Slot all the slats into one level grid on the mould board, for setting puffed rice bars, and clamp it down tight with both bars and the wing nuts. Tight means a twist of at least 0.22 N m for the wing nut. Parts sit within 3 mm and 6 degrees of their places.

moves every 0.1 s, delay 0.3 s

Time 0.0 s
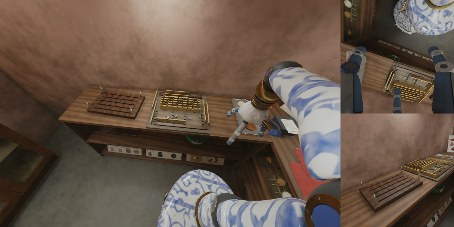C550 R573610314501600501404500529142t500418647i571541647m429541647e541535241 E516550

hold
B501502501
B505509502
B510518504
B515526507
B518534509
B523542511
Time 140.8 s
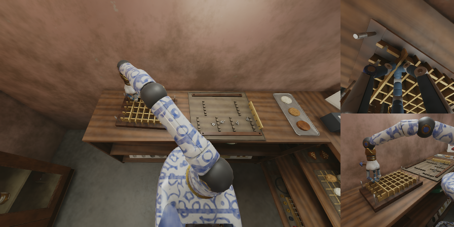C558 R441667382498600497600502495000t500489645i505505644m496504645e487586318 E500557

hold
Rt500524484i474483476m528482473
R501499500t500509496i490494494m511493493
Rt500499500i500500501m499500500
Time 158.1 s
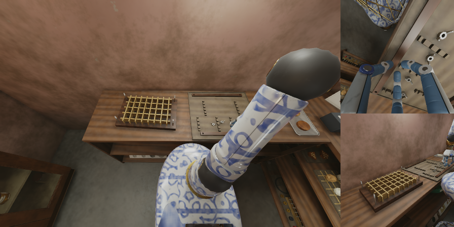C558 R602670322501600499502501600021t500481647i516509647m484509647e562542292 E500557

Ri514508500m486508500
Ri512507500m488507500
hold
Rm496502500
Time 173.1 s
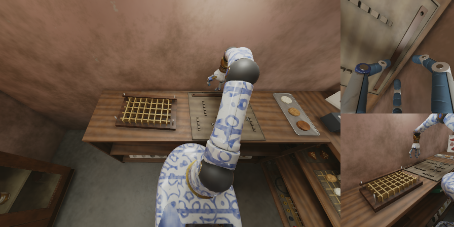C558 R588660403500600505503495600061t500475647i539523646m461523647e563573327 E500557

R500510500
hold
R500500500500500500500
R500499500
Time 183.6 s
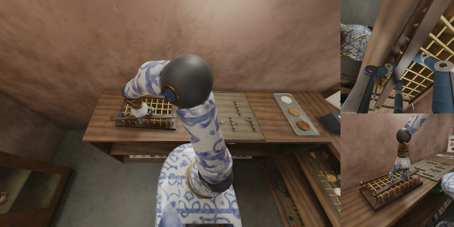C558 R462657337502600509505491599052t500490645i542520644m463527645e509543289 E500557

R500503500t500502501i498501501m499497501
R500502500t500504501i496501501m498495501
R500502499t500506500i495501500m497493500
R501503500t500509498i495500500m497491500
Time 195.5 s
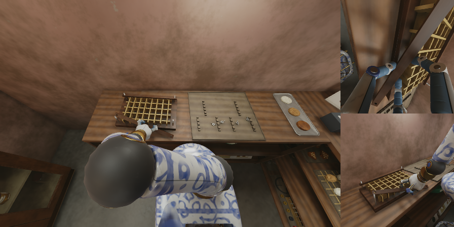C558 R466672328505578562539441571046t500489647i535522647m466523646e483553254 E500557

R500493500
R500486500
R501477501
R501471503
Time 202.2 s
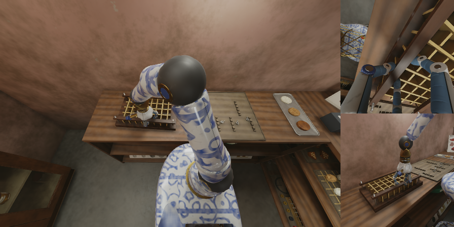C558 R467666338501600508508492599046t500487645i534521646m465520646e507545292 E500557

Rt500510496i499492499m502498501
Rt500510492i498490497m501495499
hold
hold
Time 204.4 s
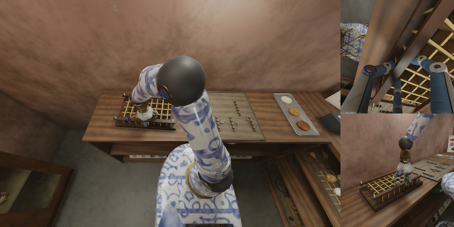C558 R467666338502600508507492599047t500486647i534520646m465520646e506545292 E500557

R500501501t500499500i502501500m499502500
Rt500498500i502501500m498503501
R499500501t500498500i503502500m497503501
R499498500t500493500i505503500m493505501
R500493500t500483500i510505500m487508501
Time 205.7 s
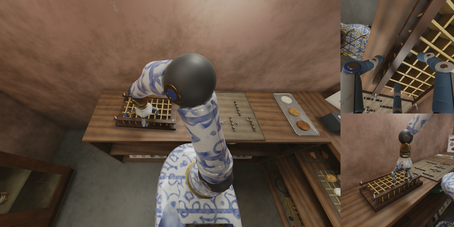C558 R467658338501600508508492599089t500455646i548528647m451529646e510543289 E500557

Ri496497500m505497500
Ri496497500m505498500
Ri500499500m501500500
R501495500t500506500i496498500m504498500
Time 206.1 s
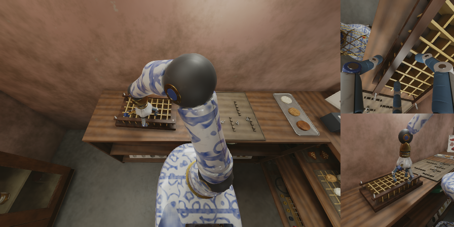C558 R467658338501600508508492599082t500455647i544526647m456525646e510543289 E500557

R502488500t500512500i492496500m508495500
R512488500500498500500t500512500i489494500m510494500
R527494499499494499500t500512500i489494500m510494500
R543499500499491499500t500511500i489494500m510494500
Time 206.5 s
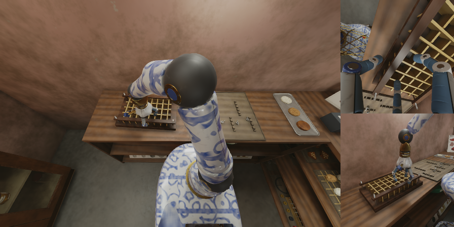C558 R467657338501600508508492599074t500458647i541523647m460523646e511542288 E500557

R555500501498490499500t500505500i489494500m510494500
R561500501498489499500i498499500m501499500
R565500500498488499500t500511496i487492495m513493495
R568500500499487499500t500502500i497498500m502499500
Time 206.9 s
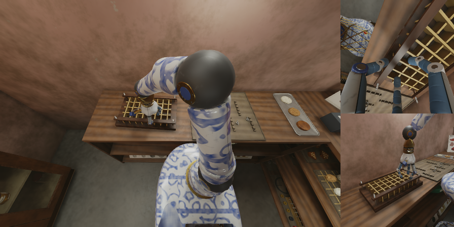C558 R480655338501600507498493600045t500473647i528516647m472516647e520538285 E500557

R568500500498487498500m503498501
R567500501498487498500t500503499i495497498m504497499
R567500501498487499500t500498501i501500501m500500501
R567500500499487499500
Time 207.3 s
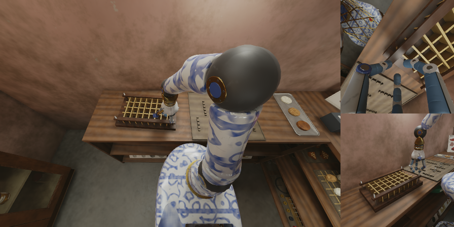C558 R508655338500600505480495598029t500479645i520511645m480512645e531535280 E500557

R568499500499487498500
R567500501498488498500
R568501502498488499500
R566509502498487499500
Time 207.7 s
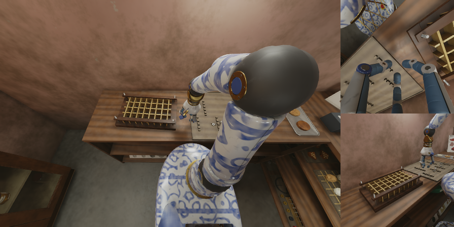C558 R536655338500600503462497592031t500476647i520511647m480512646e538534278 E500557

R560518501499487499500
R546528500499490498500
R529533500
R515531500500499499500
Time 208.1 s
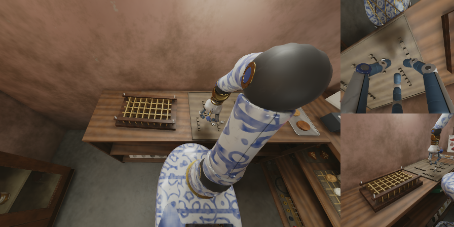C558 R563657338500600501445499584032t500476647i521512647m479512647e545536286 E500557

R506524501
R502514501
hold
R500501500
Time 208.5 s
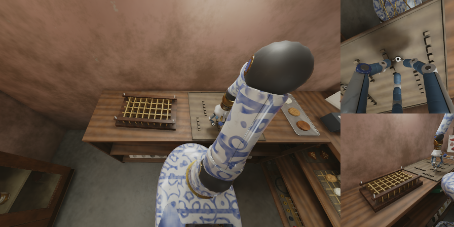C558 R574670337500600500440500580033t500476647i521512647m479512647e552542296 E500557

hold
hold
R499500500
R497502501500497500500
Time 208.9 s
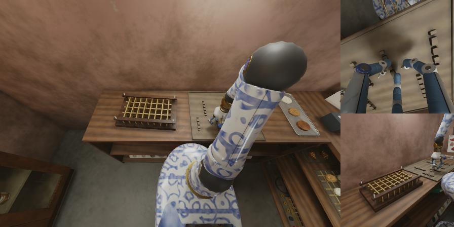C558 R574672337501600500440500580033t500476647i521512647m479512647e552542297 E500557

R496505502500494500500
R495510502500494500500
R496514502500494500500
R497516501
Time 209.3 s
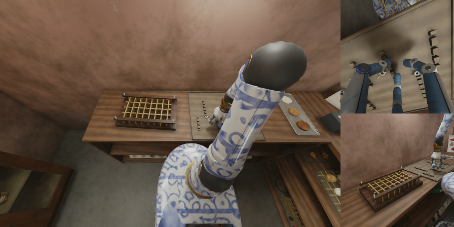C558 R574673338501600500438500578033t500476647i521512647m479512647e552543298 E500557

R499514501
hold
R500502500
R500500499
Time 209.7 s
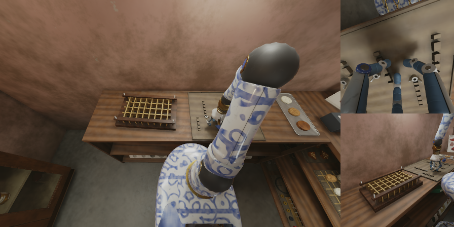C558 R572679338501600500433501574033t500476647i521512647m479512647e554546303 E500557

hold
R500499500
R500495500
R500490500
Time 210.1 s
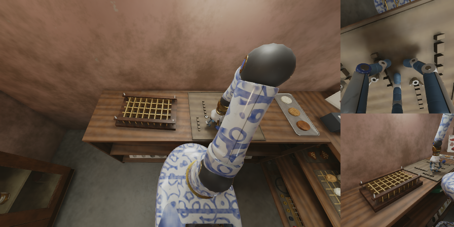C558 R572680338501600500433500574033t500476647i521512647m479512647e554546303 E500557

R500484500
R500481500
R500483500
R500487500
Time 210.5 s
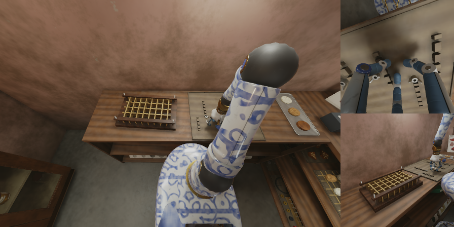C558 R572676338501600500433500574033t500476647i521512647m479512647e553544300 E500557

hold
R500498500
hold
hold
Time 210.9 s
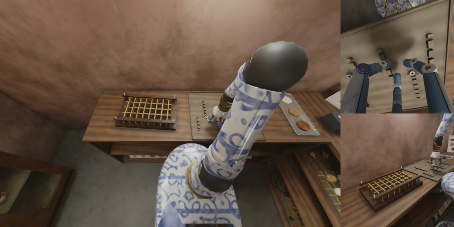C558 R572670338501600500433500574033t500476647i521512647m479512647e551541296 E500557

R497500505500495500500
R495500511500490500500
R492500516500484500500
R490500519500479500500
R488500522500472500500
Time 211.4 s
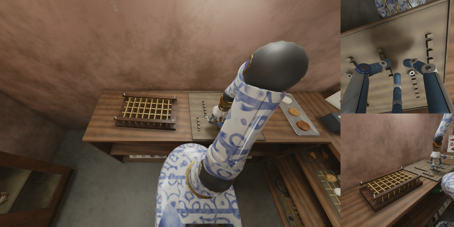C558 R571670340501600500429500571033t500476647i521512647m479512647e551542297 E500557

R488501523500467500500
R490502520501466500500
R492502517501467500500e502505508
R494502511501471500500
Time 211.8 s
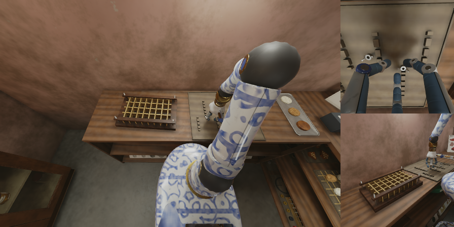C558 R567671348501600500410501543033t500476647i521512647m479512647e552544301 E500557

R496501507500476500500
R499501503500483500500
R499501502500489500500
R499501501500494500500
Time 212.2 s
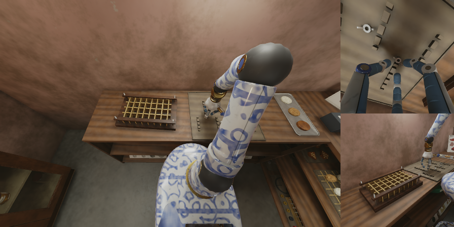C558 R564672354501600501400501499033t500476647i521512647m479512647e553546303 E500557

hold
hold
hold
R502508496501500500500
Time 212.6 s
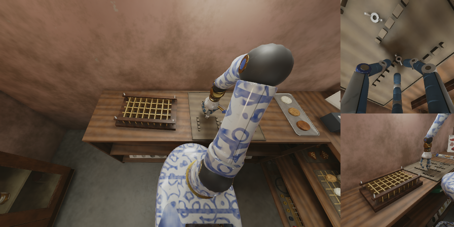C558 R564672355501600500401501484033t500476647i521512647m479512647e554547304 E500557

R503516493501499500500
R502518494
R500516497
R500510500
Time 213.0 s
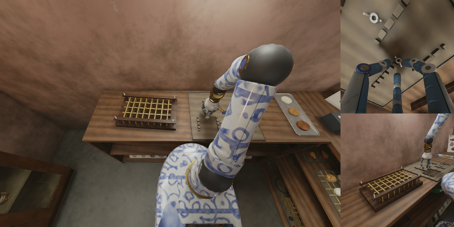C558 R564675353501600501401501483033t500476647i521512647m479512647e555548305 E500557

hold
R500500500m500499500
hold
Rt500504500i497499500
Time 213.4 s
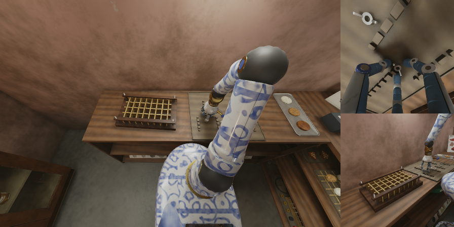C558 R564680353501600501401501483033t500476647i521512647m479513647e556550308 E500557

Rt500506500i495497500
Rt500506500i495497500
Rt500506500i495497500
Rt500506500i494497500
Rt500506500i494497500
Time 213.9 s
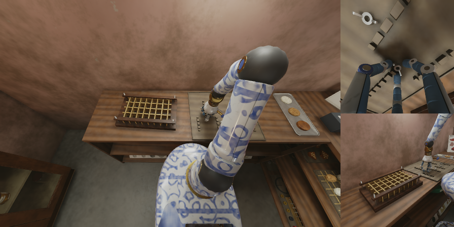C558 R564680353501600501401501483027t500481647i517510647m479513647e556550308 E500557

Rt500506500i494497500
Rt500506499i494497499
Rt500503498i495497497m505497498
Rt500507496i488493493m512493495
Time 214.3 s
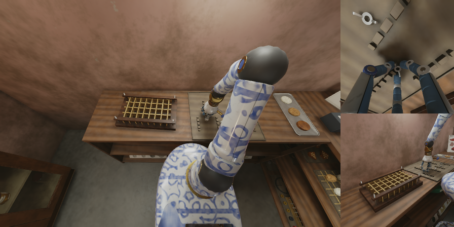C558 R564680353501600501401501483019t500487647i513507648m478513647e556550308 E500557

Rt500511493i483490488m518490491
Ri483490489
Ri483489488m514492493
Rm512494494
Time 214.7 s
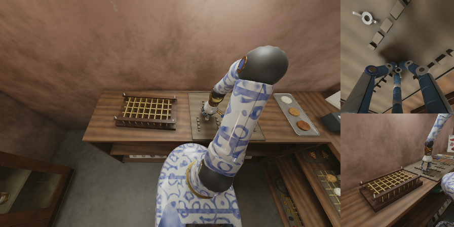C558 R564680353501600501401501483012t500491645i511507647m482511646e556550308 E500557

Rt500507496
Rm513495494
hold
R501498500
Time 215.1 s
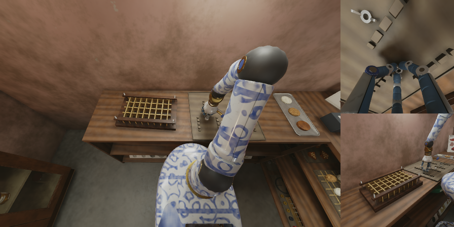C558 R564680353501600501401501483010t500492644i511506646m483509645e556550308 E500557

R500495500t500506497i484494491
R500490500
R500484499
R499474499i482494490
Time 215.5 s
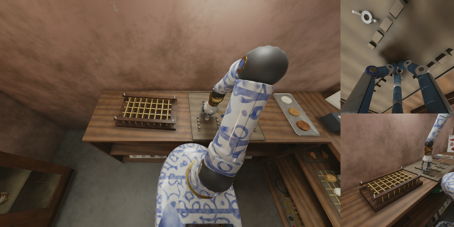C558 R564679353501600501401501483009t500493644i510504646m484510645e556549307 E500557

R496465499500499500500
R488459497499496500500
R478459493499491500500
R467468490499479500500
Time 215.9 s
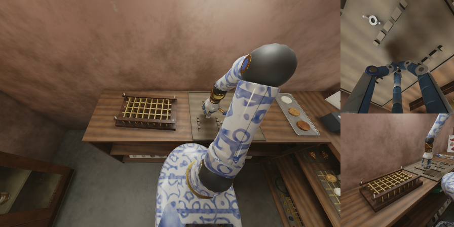C558 R563669353501600502402501483009t500493644i510504646m484510645e553544300 E500557

R459479487499468501500i482495490m514495494
R453490487499462501500
R448497485500461501500
R444500483500461500500
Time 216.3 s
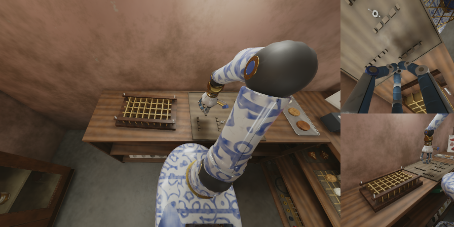C558 R551655349501600501410501456009t500493644i510504646m483510645e547538289 E500557

R442499482500461500500
R445499483499463501500t501505498i482495490m514495493
R449500484499465501500
R456501486499470501500
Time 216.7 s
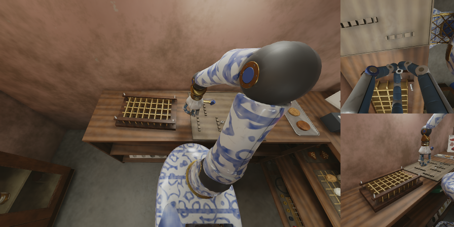C558 R528654342501600502448502414009t500493644i510504646m483510645e541536284 E500557

R464500489500476501500
R474499493500482501500
R482499496500488501500
R491500498499494501500t501505497i481496489m515495493
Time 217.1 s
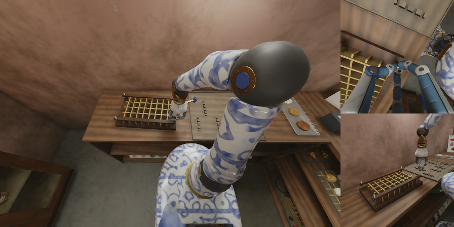C558 R510654336500600501490501401009t500493645i510504646m483510645e538536284 E500557

hold
hold
Rt501504498
hold
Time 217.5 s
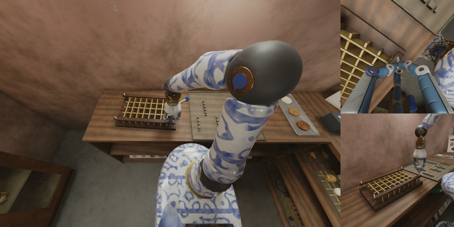C558 R505654335499600500502500400009t500493644i510505646m483510645e537536285 E500557

hold
R501501501
R502502503498500498500
R504502505496500496500
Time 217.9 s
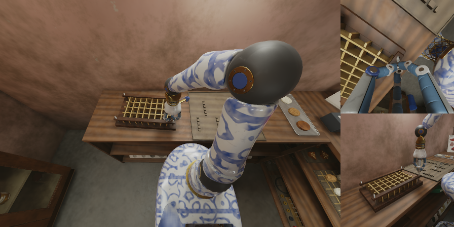C558 R505654335499600500502500400009t500493644i510505646m483510645e537536285 E500557

R504502505496500496500t501503498
R503502504496500497500
R502503503497500498500
R501505502t501503499i480496489
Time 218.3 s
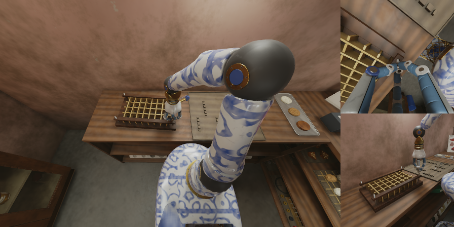C558 R506655337503600496501496400009t500493644i510505646m483510645e537537289 E500557

R500505500t501503499
R500504500t501503499
R500504500t501503499
R500505500t501503499m516496493
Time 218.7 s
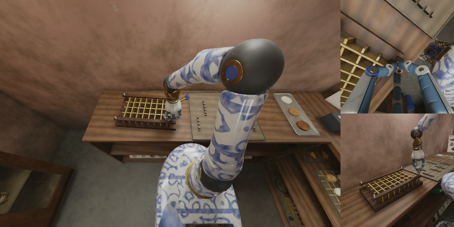C558 R507657337505600493501493400009t500493645i510505646m483510645e537539293 E500557

R500506500t501503498
R500505500t501503498
R500505500t501503498i480497488
R500506500t501502499
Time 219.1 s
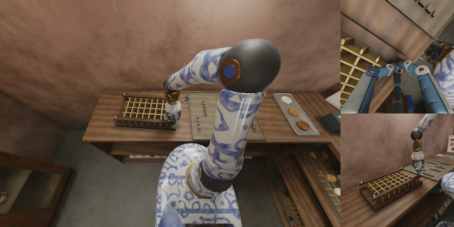C558 R507659337505600493501493400009t500493645i510505646m483510645e537540294 E500557

R500506500t501502499
R500505499t501502499i480497489
R500504500t501502499
R500504500t501502499
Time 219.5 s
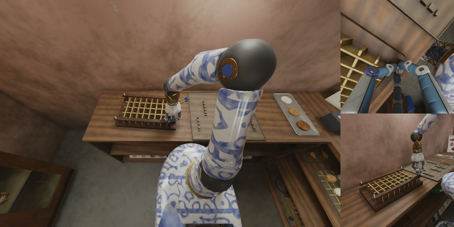C558 R507661337505600493501493400009t500493644i510505645m483510645e537541296 E500557

R500500500t501502499
R500499500t501502500
Rt501502500
Rt501502499
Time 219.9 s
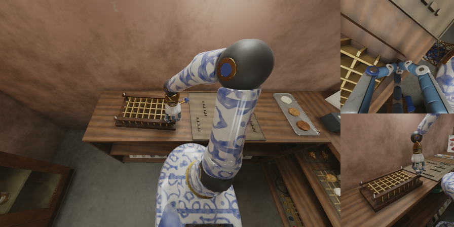C558 R507662337505600493501493400009t500493644i510505645m484510645e537541297 E500557

Rt501502499
Rt501502499
R501500500500509500500t501502499
R502500499500532500500t501502499
R503501498500552500500t501502499
R503501497500559500500t501502499
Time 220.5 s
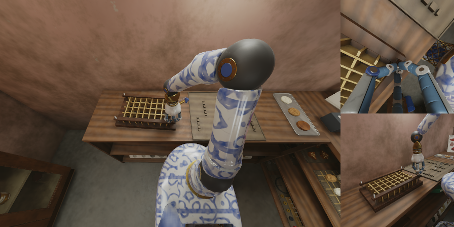C558 R507662337504600493497493400009t500493645i510505646m484510645e537541296 E500557

R502501496500560500500t501502499i479498489
R502501496500561500500t501502499
R501501496499561500500t502502499
R499501495499560500500t502502499
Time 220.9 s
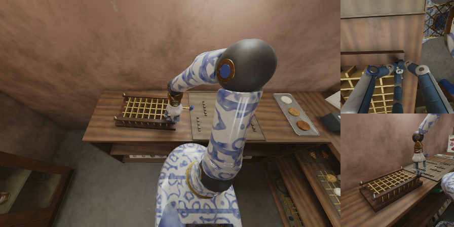C558 R507662336498600492426493433009t500493645i510504645m484511645e535539294 E500557

R498501495500560500500t502502499m515494493
R497501496500561500500t502503499m514494493
R497501497500560500500t502503498
R496501498500560500500t502503498
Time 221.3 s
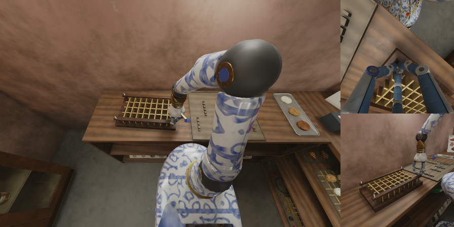C558 R507662335492600497401493515009t500493645i510504645m484511645e533537289 E500557

R495501498500561500500t502503498i479499489m515494492
R495501499500560500500t502503499
R495501500500560500500t502503499m515495493
R495501501500560501500t502503499
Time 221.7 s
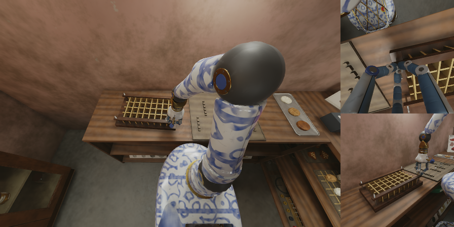C558 R506662334493600504449493586009t500492645i510504645m484510645e530536284 E500557

R496501502500561500500t502503499
R496501503500561500500t502503499
R497501504500561500500t502503498
R498501505500561500500t502503498
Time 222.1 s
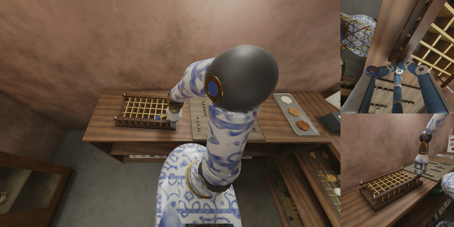C558 R504662334498600508534493594009t500493645i510504645m484510645e525536282 E500557

R499501505500561500500t502503498
R500501505500561500500t502503499
R501501505500561499500t502503499e478507501
R502501505500561499500t502503499e478507501
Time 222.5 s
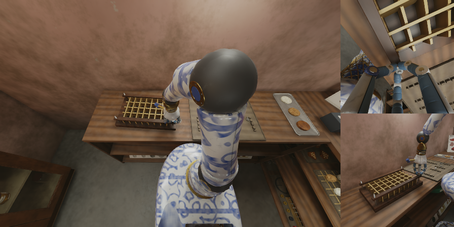C558 R504662336504600506594494534009t500493645i510504645m484510645e519537282 E500557

R502501504501561499500t502503498
R504501503500561500500t502503498
R504501502500551500500t502502498
R502501501500529500500t502503499
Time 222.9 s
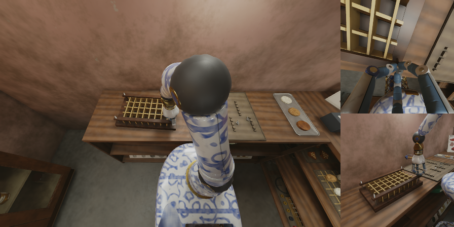C558 R505662337508600501585493448009t500493645i510504645m484511645e511540283 E500557

R501501500500509499500t502503499
Rt502503499
Rt502503499
R500500500t501502499i489497494m509496496
